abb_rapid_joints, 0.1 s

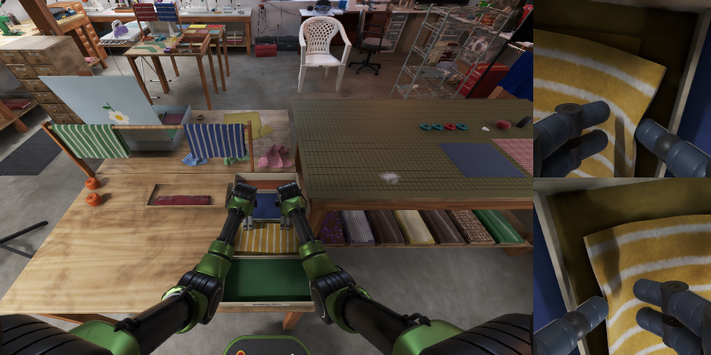R joints -16 21 75 -9 -72 -159, 587 -82 43, -26 1 -97, -96 7 26, 18, tips 0 -18 145, 12 16 146, -12 17 147. L joints -16 21 75 -9 -72 -159, 586 78 42, -26 -2 -96, 96 7 -26, 18, tips 0 18 145, 12 -17 146, -12 -17 146. Torso joints 677. Base. Head 0 48. Camera 114 0 881, 67 0 -74, 0 -100 0
T_ROB_R: MoveAbsJ [-15.9,20.9,74.8,-8.9,-72.3,-159.2], vmax, fine, tool0;
T_ROB_R: g_MoveTo 18.0;
T_ROB_R: Set_thumb [0.0,-18.4,145.3];
T_ROB_R: Set_index [11.5,16.5,146.2];
T_ROB_R: Set_middle [-11.5,16.9,146.7];
T_ROB_L: MoveAbsJ [-16.2,21.0,74.5,-8.9,-72.2,-158.8], vmax, fine, tool0;
T_ROB_L: g_MoveTo 18.1;
T_ROB_L: Set_thumb [0.0,18.1,145.5];
T_ROB_L: Set_index [11.5,-17.1,146.4];
T_ROB_L: Set_middle [-11.5,-17.0,146.4];
Set_torso [676.8];
Set_base [0.0,0.0,0.0];
Set_head [-0.1,47.9];

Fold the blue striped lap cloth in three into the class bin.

T_ROB_R: MoveAbsJ [-15.9,20.9,78.4,-9.3,-73.9,-159.5], vmax, fine, tool0;
T_ROB_R: g_MoveTo 19.5;
T_ROB_R: Set_thumb [0.0,-19.0,145.3];
T_ROB_R: Set_index [11.5,17.6,146.2];
T_ROB_R: Set_middle [-11.5,18.0,146.7];
T_ROB_L: MoveAbsJ [-16.3,20.8,78.3,-9.4,-73.9,-159.1], vmax, fine, tool0;
T_ROB_L: g_MoveTo 19.5;
T_ROB_L: Set_thumb [0.0,18.9,145.7];
T_ROB_L: Set_index [11.5,-18.4,146.3];
T_ROB_L: Set_middle [-11.5,-17.7,146.4];
Set_base [0.0,0.2,0.0];
Set_head [-0.3,48.0];
